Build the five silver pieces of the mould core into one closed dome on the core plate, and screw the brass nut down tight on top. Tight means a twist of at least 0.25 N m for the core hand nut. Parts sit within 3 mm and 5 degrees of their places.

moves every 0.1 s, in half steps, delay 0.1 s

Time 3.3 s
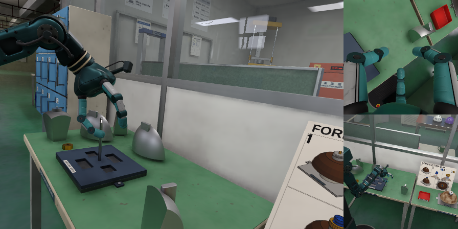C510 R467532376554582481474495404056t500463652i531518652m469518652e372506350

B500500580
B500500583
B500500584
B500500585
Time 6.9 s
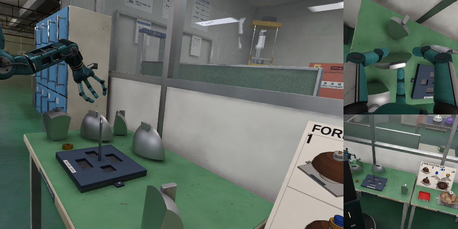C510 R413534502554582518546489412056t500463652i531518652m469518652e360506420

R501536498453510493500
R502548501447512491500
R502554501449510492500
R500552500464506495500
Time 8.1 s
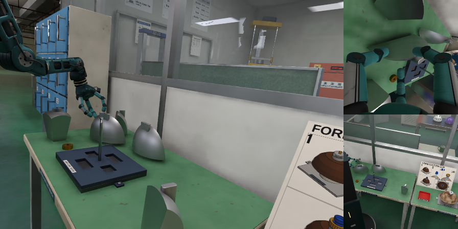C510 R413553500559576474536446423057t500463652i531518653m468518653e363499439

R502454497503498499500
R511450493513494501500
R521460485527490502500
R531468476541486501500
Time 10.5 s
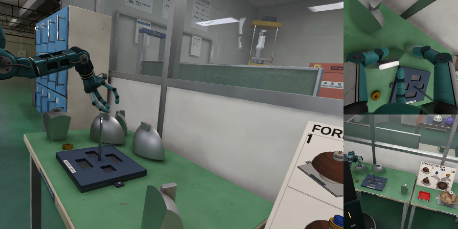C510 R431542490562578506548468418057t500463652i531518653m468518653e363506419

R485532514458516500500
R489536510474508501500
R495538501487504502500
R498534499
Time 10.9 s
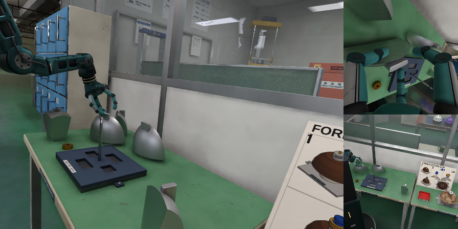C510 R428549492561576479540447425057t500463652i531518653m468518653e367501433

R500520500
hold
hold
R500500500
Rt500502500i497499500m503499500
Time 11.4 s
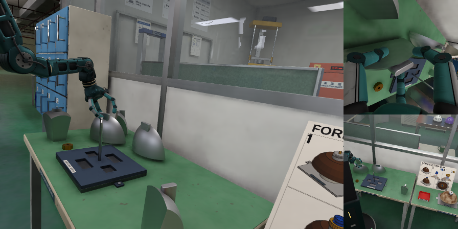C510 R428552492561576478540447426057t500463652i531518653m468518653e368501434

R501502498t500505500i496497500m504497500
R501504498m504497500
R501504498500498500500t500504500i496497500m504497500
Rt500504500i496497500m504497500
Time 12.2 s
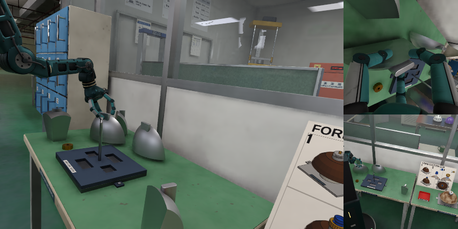C510 R428553492561576479541447426041t500472652i523513653m473516653e367501434

Rt500504500i496497500
Rt500504500i496497500
Rt500504500i495497500
Rt500504501i495497500
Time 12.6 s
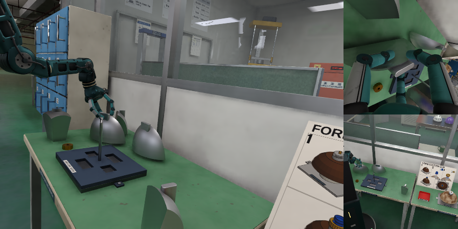C510 R428553492561576479541447426034t500477652i518511653m472516653e367501434

Rt500504501i495497500
Rt500505500i495497500
Rt500506500i495497500
Rt500506500i495497500
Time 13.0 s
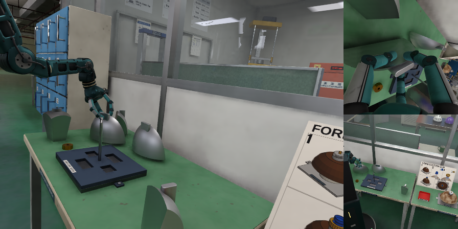C510 R428553492561576479541447426026t500483653i513507653m472516653e368501434

Rt500506500i495497500
Rt500506500i495497500
Rt500506499i496497499
Rt500502499i498499499m502499499
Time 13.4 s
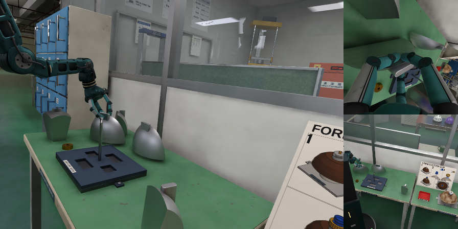C510 R428553492561576479541447426017t500490653i507504653m472516653e368501434

Rt500512493i485491490m516490494
Rt500522485i473484477m530483484
Rt500523484i471483474m532482482
Ri472484475
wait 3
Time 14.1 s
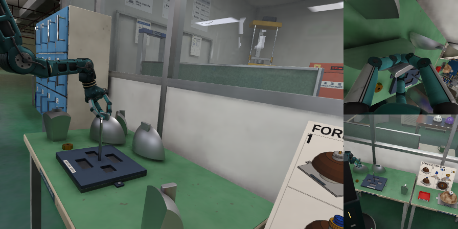C510 R428553492561576479541447426011t500493651i504503652m475515652e368501434

R500478500
R503460499499496502500
R514454497497484510500t500523484i471483473m532482481
R523462493491470518500t500526482i468481469m535480477
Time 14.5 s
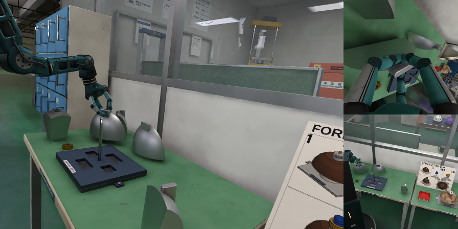C510 R429549492561577480543447427011t500493651i504503652m475515652e368501434

R532472489490458524500t500529479i465480464m538478473
R538480490489452526500t500530477i464479461m540477471
R544484493490448524500
R545486499494444522500
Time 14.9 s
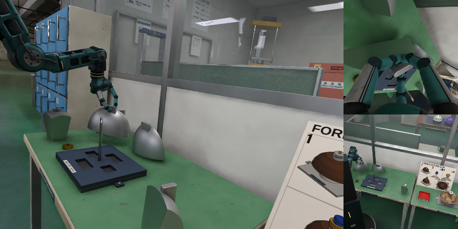C510 R435544490551586492571452448010t500494651i504503652m475515652e375498435

R545486503498444520500
R545486506501442517500
R545486511505442515500
R542490511508442514500
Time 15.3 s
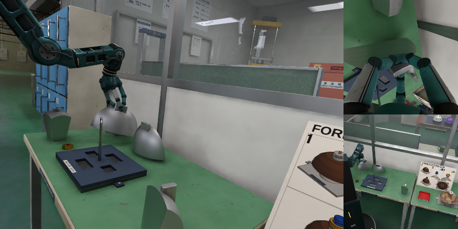C510 R445542492539592510591463483010t500494651i504503652m475515652e388492439

R538492514511444513500
R533494511512444514500
R524496503513444513500i465480462
R516500493514442511500
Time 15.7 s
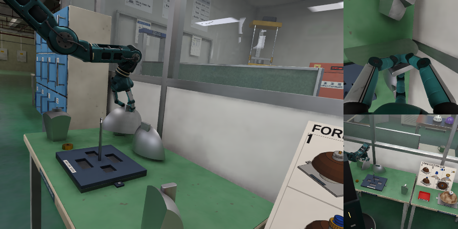C510 R452542495521593531594473519009t500495650i504502651m475515652e401481441

R504504477513442510500t500528478
R495504462513442510500
R489504444512442507500t500527479
R489502433513442505500
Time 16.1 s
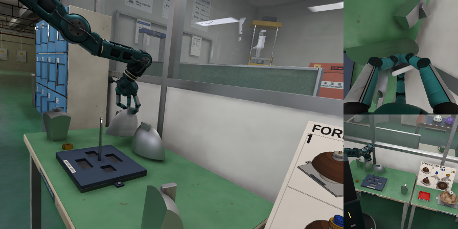C510 R452543490498590544581476553009t500496650i504502651m475515652e412470441

R494502421514442504500
R500498414517442503500
R509492407519442500500
R515488402520444498500
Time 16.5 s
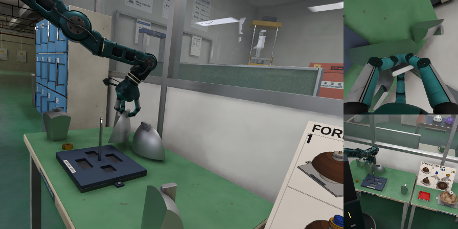C510 R451543473476584549554470578009t500496650i504502651m475515652e416470434

R516486391522444495500
R514484383523444493500
R510486375520448491500
R505488375518452490500
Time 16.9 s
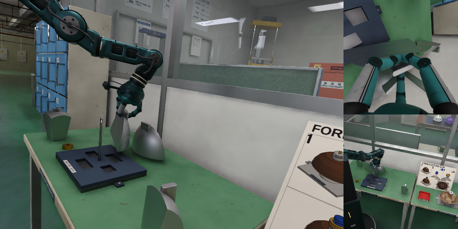C510 R454541450460577549519455587009t500495650i504502651m475515652e418472423

R498494391513462489500
R495500420508472491500i464479462
R494512452503484495500
R496522476501492498500
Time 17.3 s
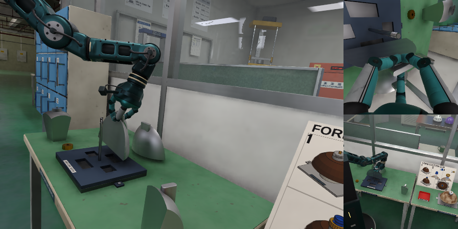C510 R454541429453576545495447585010t500495650i505503652m475514652e415479412

R496516491
R499504497
R500498500501500498500
hold
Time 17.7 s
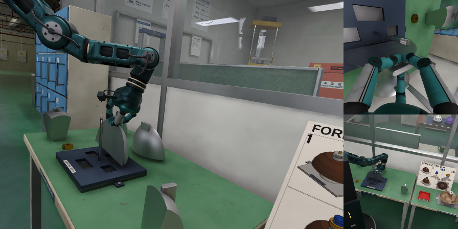C510 R453544427452576544493447585010t500495650i505503652m475514652e414480411

hold
R500496500
hold
R500498500497500498500
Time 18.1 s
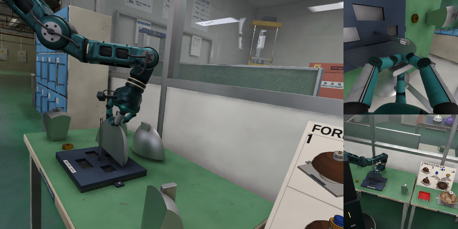C510 R453544428453576544493447585010t500495650i505503652m475514652e414480411

R496502502490502494500
R495506504485504493500
R493510503487504495500
R496512502493502496500
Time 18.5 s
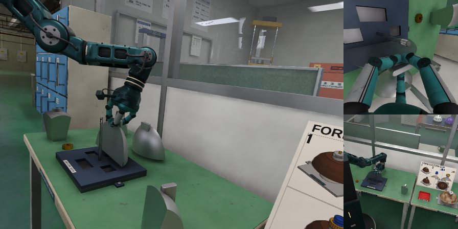C510 R453545428456581539493454589010t500495650i505503652m475514652e412482412

R497516501
R501514498
R501512498
R499514502
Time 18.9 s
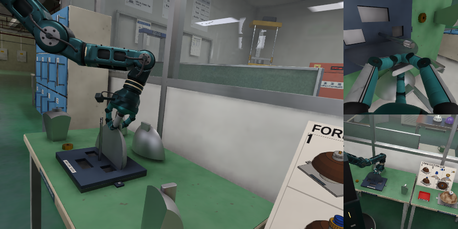C510 R453548428457582537493456589010t500495650i505503652m475514652e411482413

hold
R499512502
hold
hold
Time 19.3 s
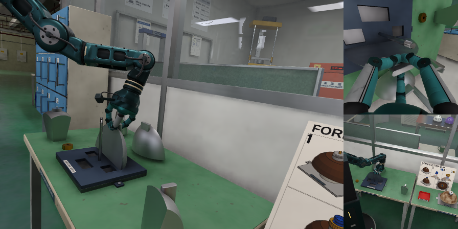C510 R453548428458582538492455589010t500495650i505503652m475514652e412482413

R497506501
R497498501
R497492501
R499488502
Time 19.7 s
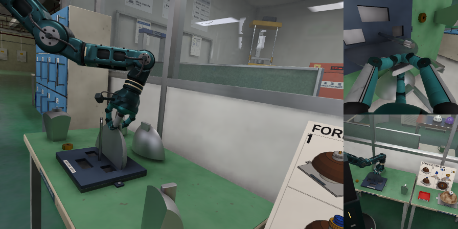C510 R453548428458582537493456589010t500495650i505503652m475514652e411483413

R500488500
hold
R498494499
hold
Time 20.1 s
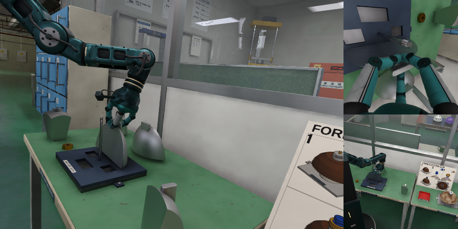C510 R452546428457582537493456589010t500495650i505503652m475514652e411483413

hold
R500500500497500498500
R499502497494500494500
R497504498494500494500
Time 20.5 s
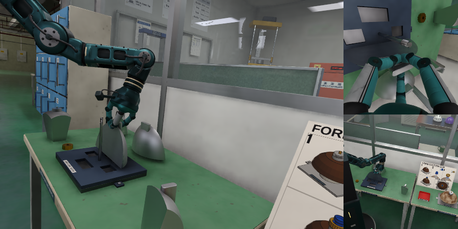C510 R452547428458583536492457590010t500495650i505503652m475514652e411483413

R498506499
R500506500
R500506500
R500506500
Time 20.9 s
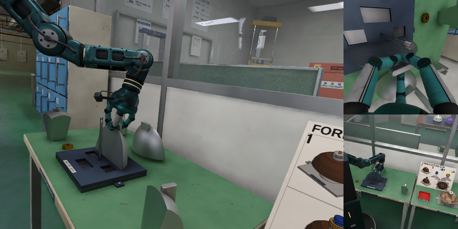C510 R452548428460585534492459591010t500495650i505503652m475514652e409484414

R498506499
hold
hold
R498502499t500523482i468481467m536479475
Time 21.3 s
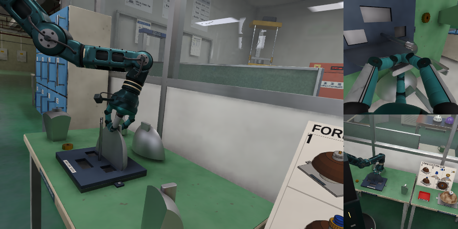C510 R452549428460585534491459591010t500495650i505503652m475514652e409484414

Rt500503494i488493487m521488489
R500500500t500479501i516509499m501499499
R500496500t500475503i527516502m494503501
R498480499t500468504i531518503m493504501
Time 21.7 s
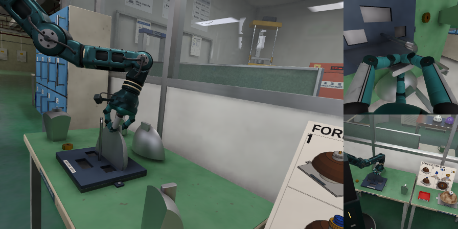C510 R452549428460585534492459591021t500484649i510506649m474515651e409484414

R500466500t500483502i519511502m493504501
R507456500500498488500t500494500i506503500m497502500
R514452499500494472500t500501500m500500501
R517450503499492455500i498499500m501499500
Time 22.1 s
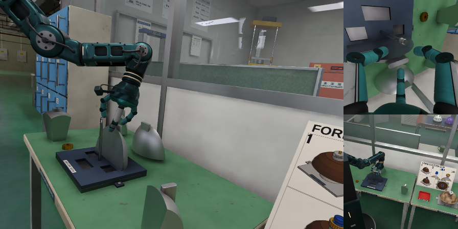C510 R454542428464587534488460591059t500463652i533519652m467519652e408486414

R519450507499492443500
R516448516498492438500
R507444527496494437500
R494434548494496436500
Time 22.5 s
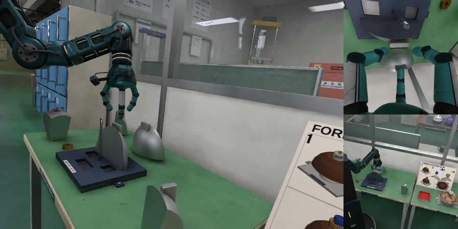C510 R458532430500595531469470590056t500464652i532518652m468518653e395495414

R485426563494498436500
R486432571494494440500
R496448570491488445500
R518472560482476452500
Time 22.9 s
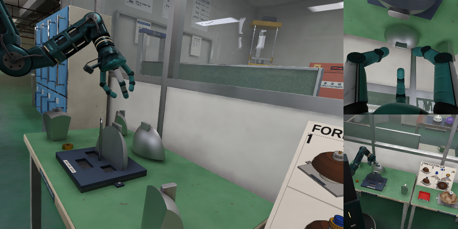C510 R457518442539588527457491590056t500464652i532518652m469518653e379502418

R537496550474468458500
R553520544465462469500
R557538541457460481500
R556550538451462496500
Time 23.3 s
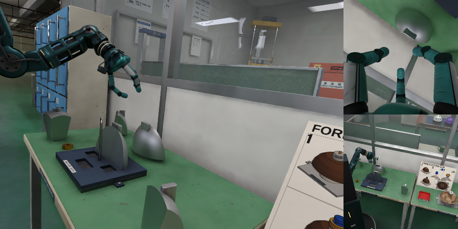C510 R465518452555581521439522576056t500464652i532518652m469518653e373504419

R552558538449466507500
R544560536448470517500
R536562533449474523500
R527558528457480525500
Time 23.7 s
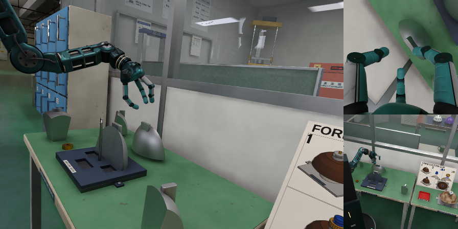C510 R475530459546589502421540547056t500464652i532518652m469518653e381499426

R520550521466486522500
R510528511481492512500
R502510504494496506500
hold
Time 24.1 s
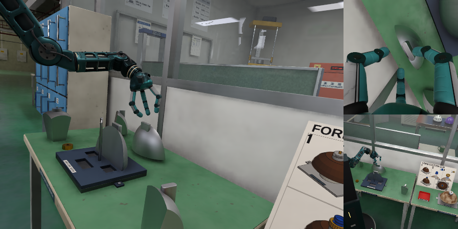C510 R478539462535593486413537532056t500464652i532518652m469518653e390492435

hold
R507522504492496505500
R514544508484492511500
R511552509486494512500
